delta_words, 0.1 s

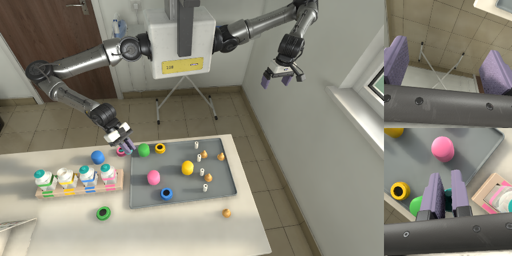R -220 751 523, 54 74 -39, -59 0 -81, 12. L 395 571 771, 0 100 0, -96 0 -28, 94. Base. Camera 940, 4 76 65, 100 -5 0

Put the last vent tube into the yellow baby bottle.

R left 50 up 19 near 17 tipnear 6 cw 11 tipright 6 close 5 L right 0 tipaway 0 B500500500
